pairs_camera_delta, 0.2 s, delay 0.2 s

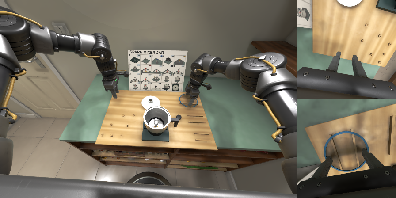R 286 -1 770, 0 65 76, -4 76 -65, 86. L -196 -32 654, 0 65 76, -4 76 -65, 34. Base. Camera 620, 0 -65 -76

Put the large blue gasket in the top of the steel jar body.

R: position x=+0 y=+3 z=+4 rotation rx=+0.1 ry=+0.0 rz=+0.7 grip=+17 | L: position x=+0 y=+0 z=-1 | base forward=+0 left=+0 turn_left=+0.0
